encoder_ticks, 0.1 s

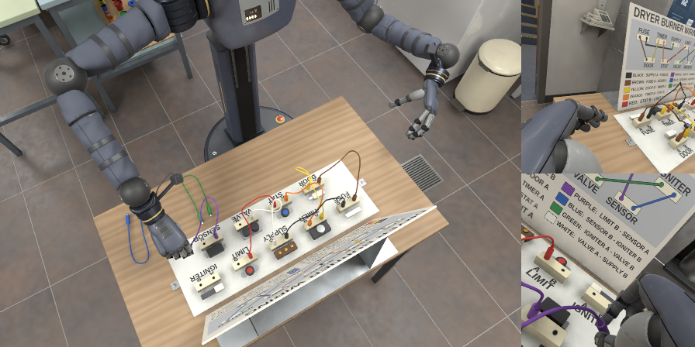R joints 99 78 -132 87 104 -11 -5, 546 -493 86, 16 9 -98, 98 8 17, 1, tips 14 36 124, 16 59 125, 7 44 68, -10 41 60, -21 40 54. L joints 17 31 2 88 88 -74 -1, 539 236 139, -16 -79 -59, -96 25 -9, 96, tips 15 12 123, 21 -106 124, 4 -106 125, -13 -107 122, -28 -104 102. Torso joints 766. Camera 941 -442 1131, -42 20 -89, 51 86 -4
3180,2940,543,3041,3226,1926,1986,1,14,36,124,16,59,125,7,44,68,-10,41,60,-21,40,54,2239,2405,2076,3050,3047,1206,2041,96,15,12,123,21,-106,124,4,-106,125,-13,-107,122,-28,-104,102,766

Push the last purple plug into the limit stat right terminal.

3072,2934,679,2990,3474,1867,1782,0,15,39,123,16,56,124,7,44,67,-10,41,60,-21,40,54,2239,2405,2076,3050,3047,1206,2041,96,15,12,123,21,-106,124,4,-106,125,-13,-107,122,-28,-104,102,766
